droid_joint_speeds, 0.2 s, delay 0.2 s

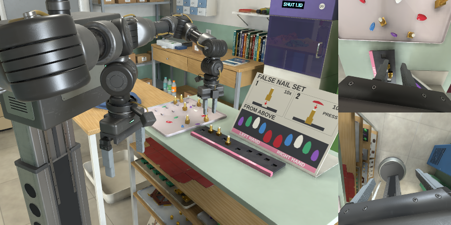R joints 104 21 -90 138 -84 12 -152, 361 -135 1098, 0 0 -100, 0 -100 0, 110. L joints 91 90 -109 116 -73 -8 78, 303 554 949, 0 0 -100, 61 80 0, 34. Torso joints 829. Base. Camera 754 -617 1489, -45 80 -40, 87 49 -1

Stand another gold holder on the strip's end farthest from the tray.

[0.00, 0.01, 0.00, -0.01, 0.00, 0.00, -0.02, 0.00, -0.05, 0.15, -0.11, -0.33, 0.19, 0.07, -0.48, 0.69, -0.002, 0.000, 0.000, 0.00]
